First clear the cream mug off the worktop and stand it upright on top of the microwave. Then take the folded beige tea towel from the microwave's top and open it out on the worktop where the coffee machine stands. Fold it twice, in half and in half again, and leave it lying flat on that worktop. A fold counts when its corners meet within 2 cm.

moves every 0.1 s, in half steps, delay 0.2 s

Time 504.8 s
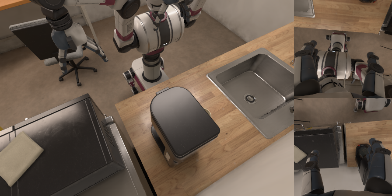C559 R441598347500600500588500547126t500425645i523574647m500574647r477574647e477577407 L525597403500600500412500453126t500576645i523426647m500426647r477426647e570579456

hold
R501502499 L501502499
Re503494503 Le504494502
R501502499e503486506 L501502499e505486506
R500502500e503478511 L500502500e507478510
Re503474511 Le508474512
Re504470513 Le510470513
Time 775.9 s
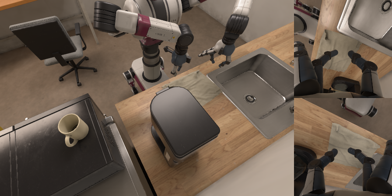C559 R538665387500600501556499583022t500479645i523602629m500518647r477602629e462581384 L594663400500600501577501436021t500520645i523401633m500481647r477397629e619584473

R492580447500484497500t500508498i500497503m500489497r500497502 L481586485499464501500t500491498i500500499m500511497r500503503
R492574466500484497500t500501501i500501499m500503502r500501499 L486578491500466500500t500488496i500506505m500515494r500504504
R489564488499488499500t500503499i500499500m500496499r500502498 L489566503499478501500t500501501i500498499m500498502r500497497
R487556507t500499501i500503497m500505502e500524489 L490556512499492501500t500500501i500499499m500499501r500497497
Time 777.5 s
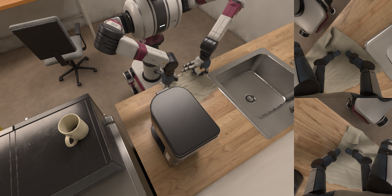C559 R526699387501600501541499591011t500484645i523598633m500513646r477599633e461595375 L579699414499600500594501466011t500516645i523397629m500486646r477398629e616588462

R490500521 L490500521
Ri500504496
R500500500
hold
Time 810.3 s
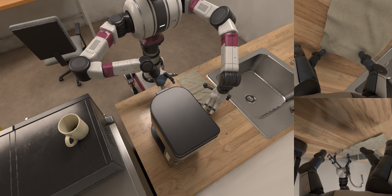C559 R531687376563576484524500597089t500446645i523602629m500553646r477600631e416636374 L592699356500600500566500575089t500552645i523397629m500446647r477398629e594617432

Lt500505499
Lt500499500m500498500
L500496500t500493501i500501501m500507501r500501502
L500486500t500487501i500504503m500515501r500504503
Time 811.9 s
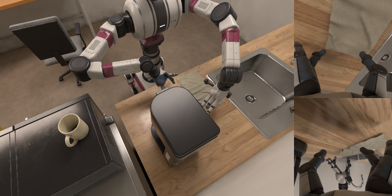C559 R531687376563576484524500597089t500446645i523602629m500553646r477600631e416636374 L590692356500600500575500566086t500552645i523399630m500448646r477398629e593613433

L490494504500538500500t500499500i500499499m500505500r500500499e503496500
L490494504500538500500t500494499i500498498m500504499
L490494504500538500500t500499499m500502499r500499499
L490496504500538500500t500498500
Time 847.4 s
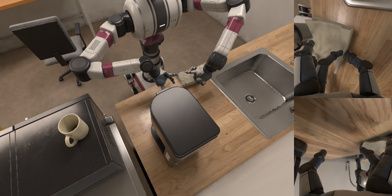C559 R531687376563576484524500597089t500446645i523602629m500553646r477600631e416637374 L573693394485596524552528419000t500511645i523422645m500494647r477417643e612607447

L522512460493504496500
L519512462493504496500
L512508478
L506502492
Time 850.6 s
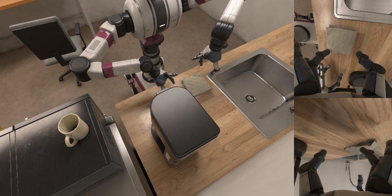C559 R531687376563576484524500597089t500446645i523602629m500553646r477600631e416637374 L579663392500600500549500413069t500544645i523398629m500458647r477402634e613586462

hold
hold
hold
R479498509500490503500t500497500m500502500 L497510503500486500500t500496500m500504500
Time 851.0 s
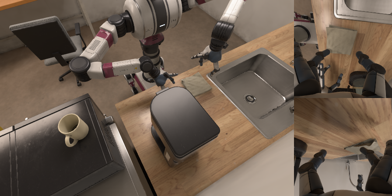C559 R531687376563576484524500597089t500446645i523602629m500553646r477600631e416637374 L579663392500600500549500413069t500544645i523398629m500458647r477398630e613586462

R457496516501482504500t500494500m500505500 L494520505500470500500t500488500m500512500
R449494518501478504500 L491524505500464500500
R451494518500476503500t500496500 L491524505500462500500t500488500m500512500
R456496517501476504500 L494526505500462500500t500488500m500512500
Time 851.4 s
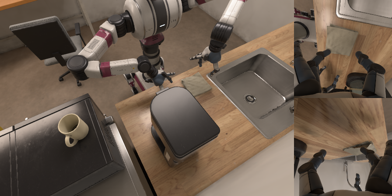C559 R527687378562577488518500598093t500444645i523602629m500554646r477600631e412636376 L579665393500600500558500418063t500541645i523398629m500461647r477398629e613585461

R460496516501478504500 L493526504499464501500t500488500m500512500
R466498513500478506500 L491526505500464500500t500497499m500504499
R471498511500478506500 L489528505500464500500t500491498i500503503m500512497r500504503
R477498508501478504500 L490528504500464500500t500498499i500499500m500502499r500499500
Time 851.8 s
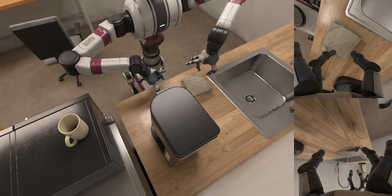C559 R517686382561579499501501600099t500441645i523602629m500557646r477600631e402633382 L577670394500600500578500437034t500528645i523398629m500476647r477398629e611585460

R483498505501478504500 L491528505500464500500t500492498i500502502m500510497r500502502
R490498504500480506500 L491530505500464500500t500499501i500499499m500498502r500498498
R496498501500486503500 L489530505499464501500t500498500m500504500r500499500
L486532505500462503500t500493498i500501501m500511497r500505504
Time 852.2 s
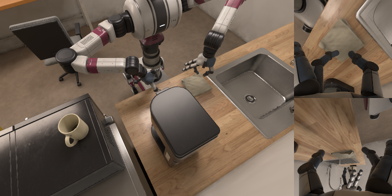C559 R512685384558581509484500599099t500441645i523602629m500557646r477600631e399633385 L575677395500600500592500461022t500522644i523398630m500483645r477399630e608584458

R500500500500498500500 L483532505500462503500t500500501i500497497m500497501r500499499
L484534507500464503500
L486534505500464503500
L487534504500464503500i500496497
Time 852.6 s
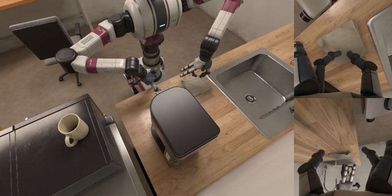C559 R511685384556582513478500598099t500441645i523602629m500557646r477600631e399632384 L572683396499600500599501485012t500519643i523400632m500489644r477400631e606584456

L489532503500466503500
L493532501500474503500i500497498
L497532500499482501500
L500532500499490501500
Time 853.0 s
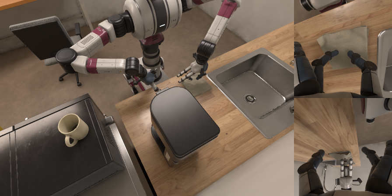C559 R511685384556582513478500597099t500441645i523602629m500557646r477600631e399632384 L569691397497600500599503515022t500521645i523398630m500481647r477398629e602585452

L499530501
L501520501
L500506500t500503500m500497500
L497502500500502500500t500504500
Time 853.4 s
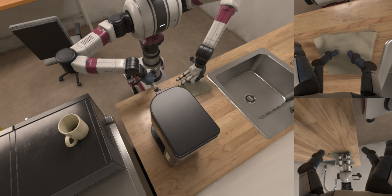C559 R511685384556582513478500598099t500441645i523602629m500557646r477600631e399632384 L568698397496600499597504524022t500521645i523398630m500481647r477398629e601587450

L494502500501504499500t500506500m500497500
L494502500501506499500t500508500m500496500
L493502498500506500500t500508500m500496500
L494502500500506500500t500509500m500494500
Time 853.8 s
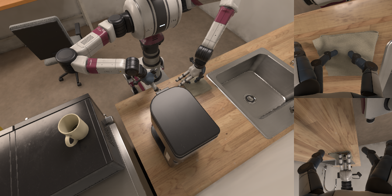C559 R511685384556582513478500598099t500441645i523602629m500557646r477600631e399632384 L568698397497600499597503522026t500522645i523398630m500478647r477398629e601587449

L494502500500506500500t500509501m500495500
L493502501500506500500t500510501m500492500
L493500501500506500500t500509501m500493500
Lm500494500
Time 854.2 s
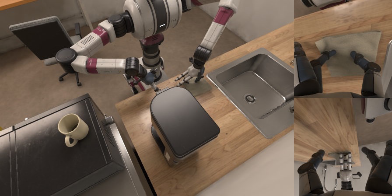C559 R511685384556582513478500598099t500441645i523602629m500557646r477600631e399632384 L567698397497600500598503518038t500529644i523398630m500474647r477398629e600588448

L500502500500502500500
Lt500498500m500504500
Lt500491499i500502501m500513498r500503503
Lt500488498i500503503m500518496r500505504
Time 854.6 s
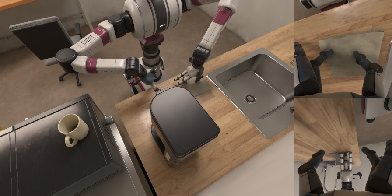C559 R511685384556582513478500598099t500441645i523602629m500557646r477600631e399632384 L566698397497600500599503516050t500535645i523398630m500468646r477398629e599588448

L497502500500502500500t500492498i500501501m500511497r500503503
L494502500500504500500t500499500i500497497m500497500r500499500
L494500500500506500500t500509501i500496496m500484503r500496497
L494500500500506500500t500504502m500489503
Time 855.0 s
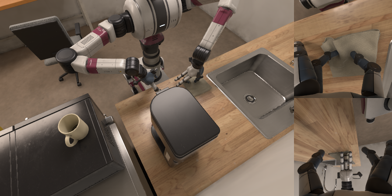C559 R511685384556582513478500598099t500441645i523602629m500557646r477600631e399632384 L566698397498600500599502515027t500527644i523401633m500482644r477401632e599588448

L493500501500506500500t500513502i500496496m500486502
L493500501500506500500t500507501i500496496m500496500
L494502503500508500500t500515500m500489500
L496502504500510500500t500508500m500495500
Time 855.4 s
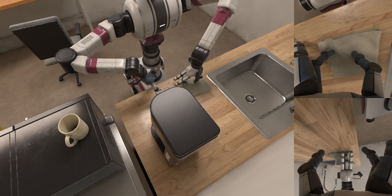C559 R511685384556582513478500598099t500441645i523602629m500557646r477600631e399632384 L565698397498600500599502511043t500532644i523401632m500471646r477398630e599588447

L494502505500514500500t500515499m500487500
L494502505500516500500t500509499m500491500
L494502505500514500500t500514499m500486500
L494502505500514500500t500510499i500496496m500489499
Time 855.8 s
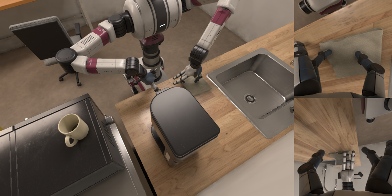C559 R511685384556582513478500598099t500441645i523602629m500557646r477600631e399632384 L563698398498600500600502503063t500543645i523401633m500462646r477397629e598588447

L494500505500512500500t500511499m500487499
L494500505500510500500t500509499m500496500
L493500504500508500500t500507500m500500501
L494500503500506500500t500498501i500496496
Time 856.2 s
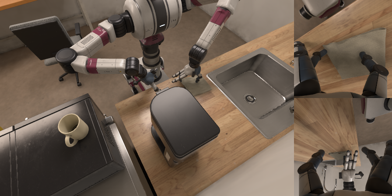C559 R511685384556582513478500598099t500441645i523602629m500557646r477600631e399632384 L562698399498600500600502493089t500555644i523401633m500448646r477397629e599588447

Lt500494501
L499500501
Lt500492501i500497497m500506500r500501501
Lt500489501i500499499m500514500r500504503
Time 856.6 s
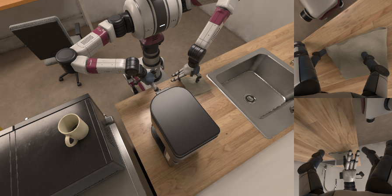C559 R511685384556582513478500598099t500441645i523602629m500557646r477600631e399632384 L561698400498600500599502488092t500558644i523402633m500448647r477397629e599588447

L500490500t500485500i500502502m500521499r500507506
L500476500t500488500i500504503m500514499r500507505
L503450497i500505504m500507499r500506505
L506426495t500505500i500495496m500488501r500494495
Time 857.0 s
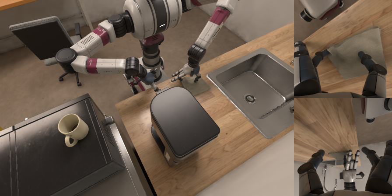C559 R511685384556582513478500598099t500441645i523602629m500557646r477600631e399632384 L561698400499600500599501488076t500550645i523403634m500456647r477400632e599587448

R500500500 L515416486501500499500t500515500i500493494m500478501
L525418477t500518500i500495495m500477501r500494495
L533424468501502499500i500496497m500485499r500497497
L536426466i500495495r500499499
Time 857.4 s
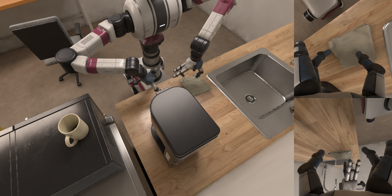C559 R511685384556582513478500597099t500441645i523602629m500557646r477600631e399632384 L562684399499600500599501488072t500546645i523403634m500457647r477400632e601582454

L536426466
L536430468500500497500i500496496r500498498
L525456479i500498498
L509484492
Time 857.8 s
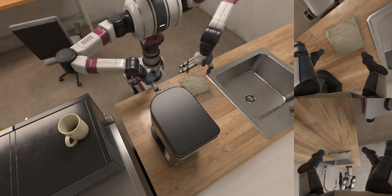C559 R511685384556582513478500598099t500441645i523602629m500557646r477600631e399632384 L570667392499600500599501487099t500559645i523402633m500442647r477399631e603580458

Li500495495
hold
Li500494495
hold
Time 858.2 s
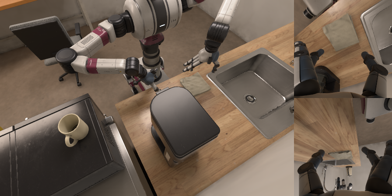C559 R511685384556582513478500598099t500441645i523602629m500557646r477600631e399632384 L573661389500600501599500487100t500560645i523403634m500442646r477399631e603579458

L499506501t500497500m500504500r500498498
L495538515499500501500t500495500m500506500
L491576531
L489594538m500506500
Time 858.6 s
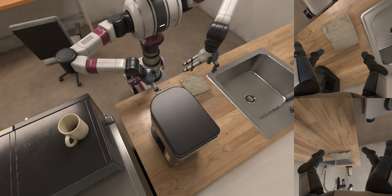C559 R511685384556582513478500598099t500441645i523602629m500557646r477600631e399632384 L572662389500600500599500487100t500560645i523398630m500442646r477399631e603579458

L488598539500500503500t500498500m500505500
L488596539t500498500
L489592538t500497500
L492576524t500496500
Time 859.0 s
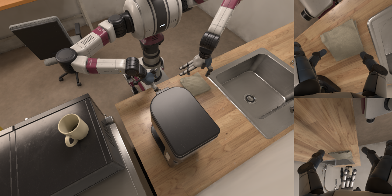C559 R511685384556582513478500598099t500441645i523602629m500557646r477600631e399632384 L570680396499600500599501487088t500556645i523397629m500449646r477400632e605583457

L497554508t500496500
L500532503t500498500m500506500r500498498
L500514500m500501500
L500506500t500498500m500505500
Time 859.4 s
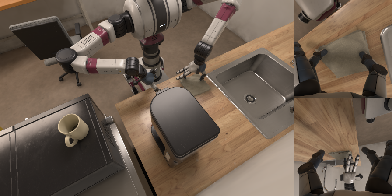C559 R511685384556582513478500598099t500441645i523602629m500557646r477600631e399632384 L569697402499600500599501487084t500552645i523397629m500451646r477400632e605587452

Lt500495500i500501501m500507500
L499502499t500496500m500505500r500497497
L497502500t500499500m500499501r500496496
L496502501t500505500i500500499m500490501
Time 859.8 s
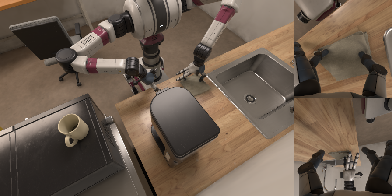C559 R511685384556582513478500598099t500441645i523602629m500557646r477600631e399632384 L569698402499600500599501487078t500551645i523397629m500455646r477401632e604588451

L493502501t500501500m500494500
L493502501t500507500i500499499m500487500
L494502500t500503500i500496496m500493500
L494502500t500509499i500496496m500487499
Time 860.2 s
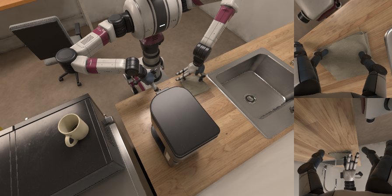C559 R511685384556582513478500598099t500441645i523602629m500557646r477600631e399632384 L568698402498600500599501487083t500552645i523400632m500452647r477401632e604588451

Lt500505499m500493499
L496500501t500511499i500498498m500488499
L496500501t500507499m500494499
L494500500t500511498m500492499
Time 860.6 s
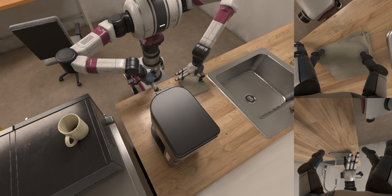C559 R511685384556582513478500598099t500441645i523602629m500557646r477600631e399632384 L567698402499600500599501487095t500556645i523400632m500444647r477401632e603588450

L494500500t500509498m500500501
L494500500t500510499m500500501
L496500501t500501501m500502501
Lt500497502
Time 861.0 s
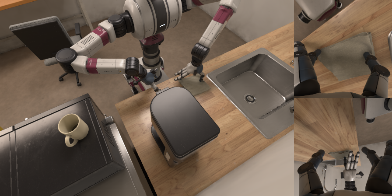C559 R511685384556582513478500598099t500441645i523602629m500557646r477600631e399632384 L566698402499600500599501487114t500566643i523401632m500434646r477401632e602588450

Lm500501500
hold
Lt500500501m500499500
L497500500i500497498
hold
L497490500t500499500i500496496
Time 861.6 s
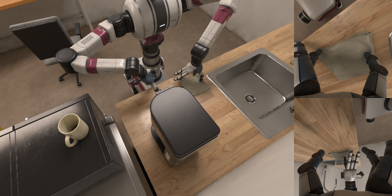C559 R511685384556582513478500598099t500441645i523602629m500557646r477600631e399632384 L565698402499600500599501487113t500567645i523401632m500436647r477401632e602588450

L497476500i500498498
L501450499
L504426496
L512416483
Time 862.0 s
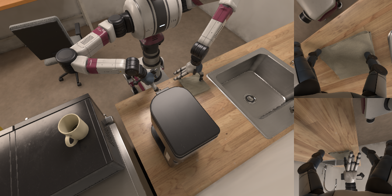C559 R511685384556582513478500598099t500441645i523602629m500557646r477600631e399632384 L564696402499600500599501487114t500567645i523398630m500435647r477401632e602586451

L518418469501500499500
L524422461
L524428461500500497500
L518454475
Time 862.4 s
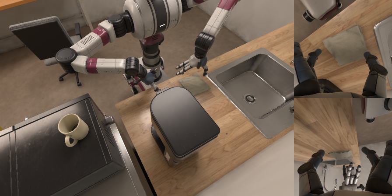C559 R511685384556582513478500598099t500441645i523602629m500557646r477600631e399632384 L567679399499600500599501487114t500567645i523398629m500435647r477401632e604581457

L507482490
hold
hold
hold
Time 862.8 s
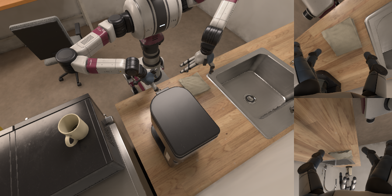C559 R511685384556582513478500598099t500441645i523602629m500557646r477600631e399632384 L570669393500600500599500487114t500567645i523398629m500435647r477401632e604579459

hold
L505520485500484500500t500493500m500508500r500497497
L512542469500470500500t500489500m500512500
L515550464500466500500t500489500m500512500
L515548464499466501500t500492500m500512500
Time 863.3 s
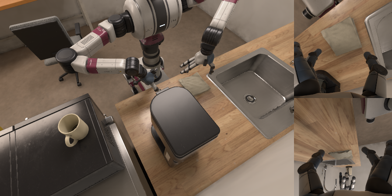C559 R511685384556582512478500598099t500441645i523602629m500557646r477600631e399632384 L571670392500600500600500492112t500566645i523398629m500436647r477401632e603580457

L515546464499464501500t500494500m500512500r500496496
L514548465499464501500t500495500m500512500
L515550466500466500500t500494500m500505500
L514550471500470500500t500492500m500505500
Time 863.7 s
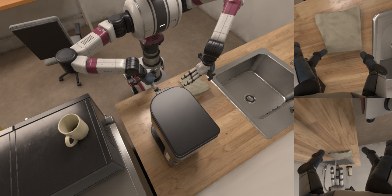C559 R511685384556582512478500598099t500441645i523602629m500557646r477600631e399632384 L574681384499600500598501518086t500555645i523398629m500451647r477402633e601586450

L508548482499482501500t500491500
L502544493t500494500m500501500
L501532499t500498500i500501501m500508500r500496497
L501520501499500499500i500499500m500501500r500495496
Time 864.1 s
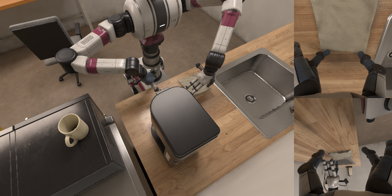C559 R511685384556582513478500598099t500441645i523602629m500557646r477600631e399632384 L576692378498600500593501538072t500548645i523398629m500459647r477402633e599594444

L500512500t500498500
L500508500t500496500
L500504497
L502502496t500499500m500504500r500499499
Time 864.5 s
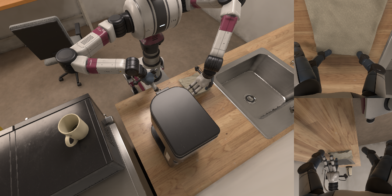C559 R511685384556582513478500598099t500441645i523602629m500557646r477600631e399632384 L577697378499600500592501538066t500546645i523397629m500462647r477399630e599596442

L502500496t500496499i500501501m500511499r500501501
L503500494t500492499i500505504m500516498r500505504
L502500493t500493499i500508506m500511498r500508506
L502502496t500494499i500507506m500506499r500507506
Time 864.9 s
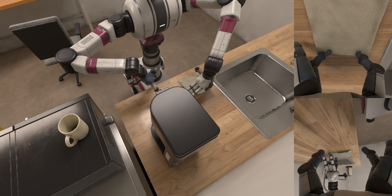C559 R511685384556582513478500598099t500441645i523602629m500557646r477600631e399632384 L577697378499600499592501538061t500543645i523398630m500464646r477399631e599597442

L500504497t500495500i500506505r500506505
L501506499t500497500i500505503m500501501
L500506500i500499499m500500501r500499499
L500504500i500496496r500495496
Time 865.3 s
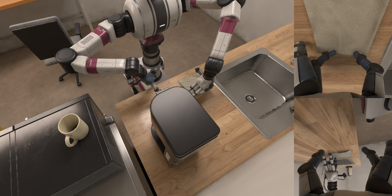C559 R511685384556582513478500598099t500441645i523602629m500557646r477600631e399632384 L577698377499600499592501538043t500536644i523406636m500475645r477406637e599598441

Li500491494
L500500500i500491493r500493494
L500490500m500499501r500494495
L500474500t500500501i500496496r500496497
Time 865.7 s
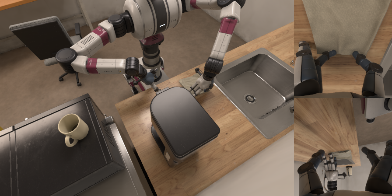C559 R511685384556582513478500598099t500441645i523602629m500557646r477600631e399632384 L577698376499600499592501538042t500535644i523409639m500475646r477407637e599598441

L498442504500502500500t500510503i500497498m500488503r500497498
L495418513500506500500t500528504i500497497m500469504r500496497
L489418527500518500500t500537500i500497497m500455500r500496496
L482430539501530499500i500498498m500463497r500495496
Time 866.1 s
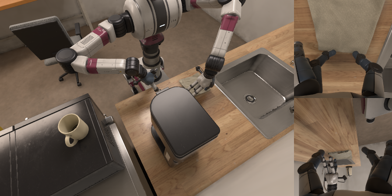C559 R511685384556582513478500597099t500441645i523602629m500557646r477600631e399632384 L577692377499600499593501538046t500536645i523401632m500472647r477403634e599595443

L480438546501536499500t500518497
L480440549501536499500t500510498
L479440550501536499500t500508498r500496496
L480444546503534500500t500505499r500497497
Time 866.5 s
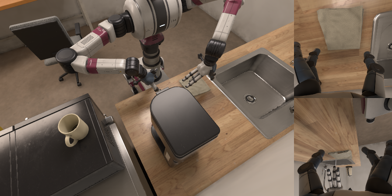C559 R511685384556582513478500597099t500441645i523602629m500557646r477600631e399632384 L574678383500600499597501523119t500568647i523398630m500431648r477401633e601584452

L488466528503522500500t500502499
L495490510
L500500500
hold
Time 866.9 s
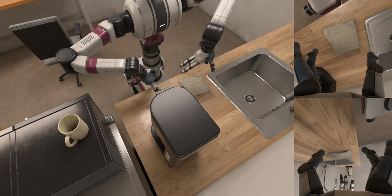C559 R511685384556582513478500597099t500441645i523602629m500557646r477600631e399632384 L570665393500600500600500497126t500576645i523398629m500427647r477400631e603578460

hold
R496484507t500498500m500503500 L505480523
R490470512t500489500m500511500 L510458543
R488462517t500485500m500516500 L511448555
